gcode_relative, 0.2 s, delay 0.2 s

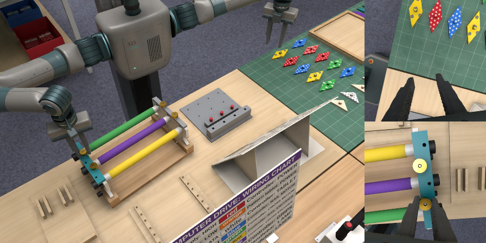R 484 -415 1024, -1 0 -100, -12 -99 0, 23. L 397 498 1060, 0 0 -100, 87 50 0, 45. Base. Camera 1224 -378 1902, -58 28 -76, 49 87 -6

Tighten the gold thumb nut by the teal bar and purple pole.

T1 G91 G1 X-0.8 Y-0.2 Z0.0 A0.0 B0.0 C-19.6 S0.2
